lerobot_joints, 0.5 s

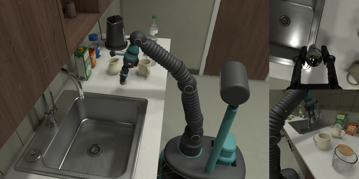R joints -9 9 42 2 108 -4, 515 84 313, 33 9 -94, 25 -97 0, 38. Torso joints 138. Camera 288 1035 1024, 13 -76 -63, -99 -17 0
{"j1.pos": -9.5, "j2.pos": 9.4, "j3.pos": 42.2, "j4.pos": 2.0, "j5.pos": 108.5, "j6.pos": -4.3, "grip.pos": 40, "t1.pos": 137.9}

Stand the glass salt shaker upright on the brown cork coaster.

{"j1.pos": 1.0, "j2.pos": 9.5, "j3.pos": 40.8, "j4.pos": 1.9, "j5.pos": 109.7, "j6.pos": -4.1, "grip.pos": 36, "t1.pos": 138.0}
